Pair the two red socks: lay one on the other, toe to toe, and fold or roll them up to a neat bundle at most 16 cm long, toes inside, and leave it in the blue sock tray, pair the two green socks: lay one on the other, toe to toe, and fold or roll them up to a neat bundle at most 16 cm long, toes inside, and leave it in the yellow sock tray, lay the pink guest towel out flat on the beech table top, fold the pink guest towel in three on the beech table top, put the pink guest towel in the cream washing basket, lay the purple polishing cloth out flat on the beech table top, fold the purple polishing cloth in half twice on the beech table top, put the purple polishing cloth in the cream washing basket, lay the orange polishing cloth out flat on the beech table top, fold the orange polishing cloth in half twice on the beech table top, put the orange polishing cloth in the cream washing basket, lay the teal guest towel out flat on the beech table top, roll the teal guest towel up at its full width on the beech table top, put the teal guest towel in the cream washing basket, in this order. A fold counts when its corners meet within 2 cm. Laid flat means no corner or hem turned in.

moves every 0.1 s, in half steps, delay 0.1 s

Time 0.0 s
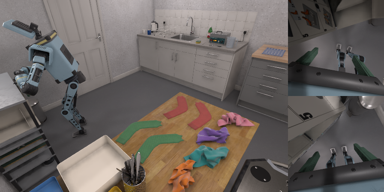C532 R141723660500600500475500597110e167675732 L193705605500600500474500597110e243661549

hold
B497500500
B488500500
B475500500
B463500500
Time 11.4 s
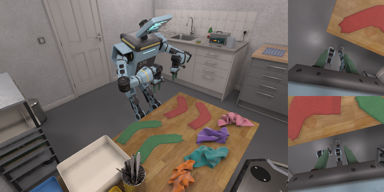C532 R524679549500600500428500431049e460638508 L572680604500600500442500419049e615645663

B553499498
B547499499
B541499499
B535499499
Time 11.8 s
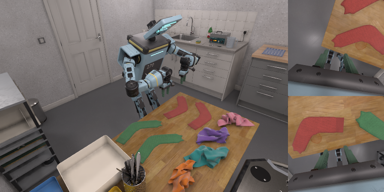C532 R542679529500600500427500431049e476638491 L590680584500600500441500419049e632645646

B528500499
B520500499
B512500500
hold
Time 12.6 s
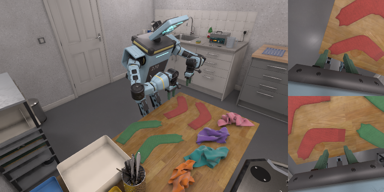C532 R551679520500600500427500431049e485638482 L599680574500600500441500419049e641645636

R542516464500504500500 L527518469500480500500e508474493
R547518458500504500497 L531520467500480500495e508478491
R551522451500504500500 L534526464500480500500
R553528448500504500500 L537532464500480500494
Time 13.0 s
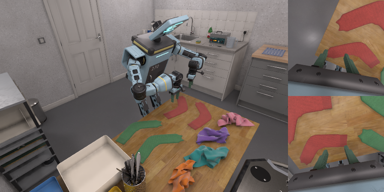C532 R559682512500600500425500434047e489639482 L605684568500600500452500412052e643640634

R558528443498504499500 L541534461498480499504
R560532440498504499500 L544538461498480499490
R563538439 L541544461500480500500
R564542442499504497497 L538548462500480500500e491510483
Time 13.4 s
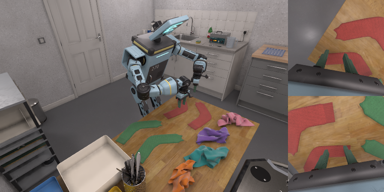C532 R571689500499600500423500436047e496640484 L613691560500600500466500406045e641642631

R563548444499504497500 L534552464498480499500
R557552445498504499500 L534552469498480499500
R550558453498504499500 L526556476500480500500
R545562459498504499500 L521556480498480499500
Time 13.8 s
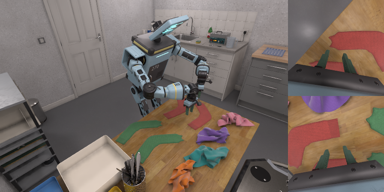C532 R584699488499600500422500438044e507642489 L621702552500600501481500402042e639646627

R537564468498504499500 L513552485498480499500
R527560477498504499500e541508528 L509548492498480499500
R518554485498504499503 L503544495498480499500
R509544492499504497500 L503538499500482500500
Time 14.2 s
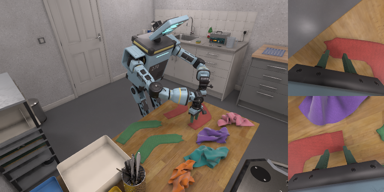C532 R592712481499600500420499440044e517644495 L624714549500600500496500400042e635651625

R503528499 L501522498500488500500
R501508498498502499495
hold
hold
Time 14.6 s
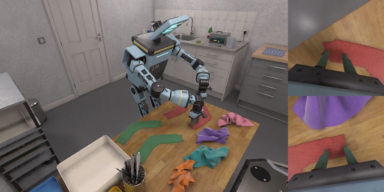C532 R593718480500600500418500442047e520646498 L625719548500600500505500400042e634653624

R499502502500500500505
hold
R500500500
hold
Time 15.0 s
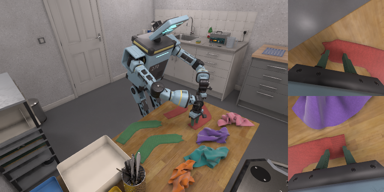C532 R593718480500600499418500442042e520646498 L624719549500600500505500400042e634653624

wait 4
R503500499 L503500499
hold
hold
hold
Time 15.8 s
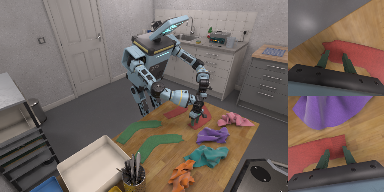C532 R593718480500600499418500442042e520646498 L625719549500600500505500400042e634653624

R500504500 L497504501
R500508500 L497510501
R499512502 L500516500
R498514499 L501514498
R500514500 L498512499
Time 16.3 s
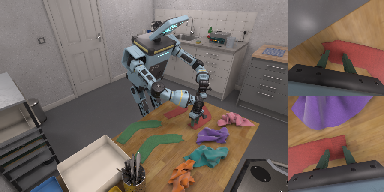C532 R593719480500600499418500442042e520647499 L625721549500600500505500400042e633654624

R500512500 L498510499
L500508500
R500504500
hold
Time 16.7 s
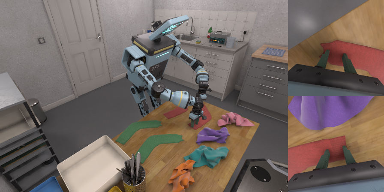C532 R593721480500600499418500442042e521648500 L624723548500600500505500400042e633655624

hold
R501502503500500500490 L501502498500500500490
R504504505500500500490 L502502497500500500490
R505504503500500500490 L500502496500500500490
R505502503 L500502496500500500490
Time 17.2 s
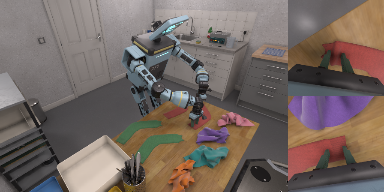C532 R594722480500600499418500442042e521648500 L624723548500600500505500400032e633655624

R504502505 L500502496500500500494
R504502505503500499490 L501502494500500500490
R505502503502500501490 L501502494
R505500503500500500490 L501502494500500500495
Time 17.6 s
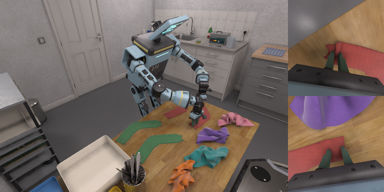C532 R594722481500600500418500442030e522648501 L624723547500600500505500400012e632655623

R507502504500500500490 L501502494
R505502503500500500490 L501502494500500500495
R505500503500500500494 L501502491
R503502502500500500495
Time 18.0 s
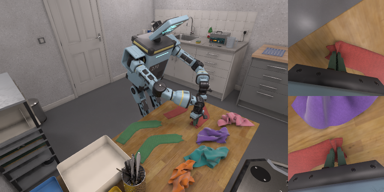C532 R596721482500600500418500442010e524647502 L625723546500600500505500400003e632655622

R503502502 L500502496
hold
hold
hold
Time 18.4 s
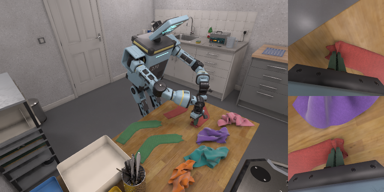C532 R596722482500600500418500442004e524647502 L625723545500600500505500400003e631655621

hold
R500486500 L500488500500502500500e506488497
R497470501500502500500 L500474500
R495456501500504500500 L499460502500504500500
R490452506500504500500 L494458506
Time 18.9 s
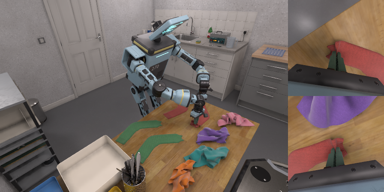C532 R596718482500600499418500443004e523646501 L625720545500600499504499400003e633653621

R489446512501504498500 L493450508500504500500
R484444516500504500500 L490448510502504501500
R473446523500504500500e463484467 L486448517502504501500
R464450530 L480450523500504500500
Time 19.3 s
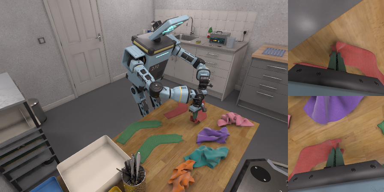C532 R593707485500600499416500445004e517644495 L623710547500600500501500400003e635649623

R458458536502504501500 L474456529500504500500
R456464539502504501500 L468460532
R455474541502504501500 L466468536502504501500e512488519
R455480541 L466474536
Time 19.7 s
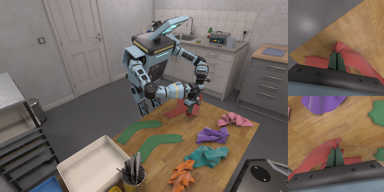C532 R584697493501600499415500448004e507642489 L617699553500600499498499400003e638647627

R458486540502504501500 L467480534502504501500
R463488536 L469484530
R469492530500504500500 L472490528500504500500
R474494524e482496494 L480496523500504500500
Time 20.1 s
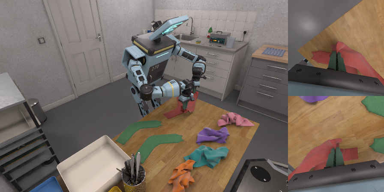C532 R575694501501600500414500450004e500643487 L610695560500600500496500400003e640646631

R485498514 L488500514
hold
hold
hold
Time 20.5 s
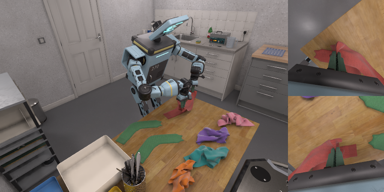C532 R573693504501600499413500451004e497643486 L608694563500600499494499400003e640646633

hold
hold
hold
hold
R483500509 L482500511
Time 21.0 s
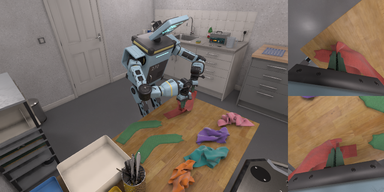C532 R573693504500600500413500451004e497643486 L608694563500600500494500400003e640646633

R467500518 L465500521
R458504524 L459504527
R460510525 L460508525
R459522527 L459520527
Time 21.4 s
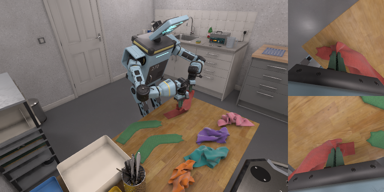C532 R567693507501600499413500451004e493644485 L602694566500600499494499400003e639648634

R457532526 L459532527
R455542525 L457544526
R458548524 L461550524e487524506
R466552522 L466554522
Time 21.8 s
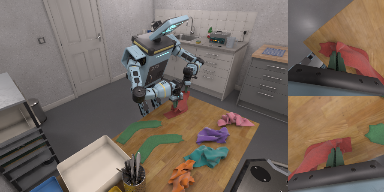C532 R558700512501600499413500451004e485648485 L593701572500600499494499400003e637653635

R474554517 L472554516
R482554515 L481556512
R488552509e493514508 L489552507
R494544503 L495544504
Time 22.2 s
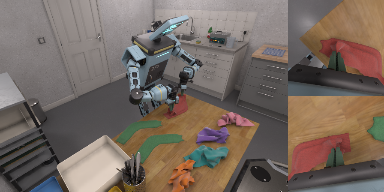C532 R552711516500600500413500451004e480653488 L587713576500600500494500400003e634658637

R498536499500502500500 L500534500
R500526500 L501524498
R500518500 L500516500
hold
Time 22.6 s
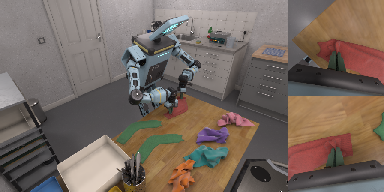C532 R551719517500600500413500451004e480655489 L586720576500600500494500400003e632661639

hold
R500500500
hold
R500500500500500500506 L500500500500500500514
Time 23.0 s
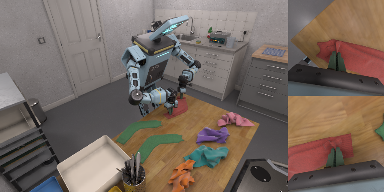C532 R551720517500600500413500451004e479655489 L586721576500600500494500400003e632662639

R497500498 L501500503500500500506
R495500497500500500512 L500500504500500500506
R493500496 L501502505
R493500496500500500508 L501502505500500500513
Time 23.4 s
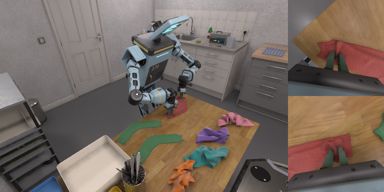C532 R550720516500600500413500451017e479655489 L586721577500600499494499400016e632662639

R494502494 L500500507
R494502494500500500508 L500500507500500500508
R494502494 L502500508
R493500496500500500509 L502500508500500500509
